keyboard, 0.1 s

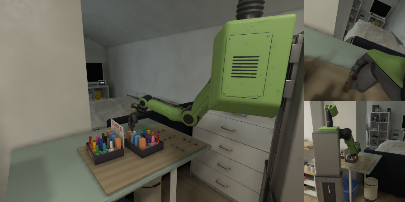R -132 401 1013, -19 98 -10, -47 0 88, 10, tips 15 34 124, 24 59 126, 6 58 125, -10 40 66. Base. Camera 1310, 0 22 98, 100 0 0

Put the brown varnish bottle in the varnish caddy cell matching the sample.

> x10 thumb 0 2 0 index 0 -1 -1
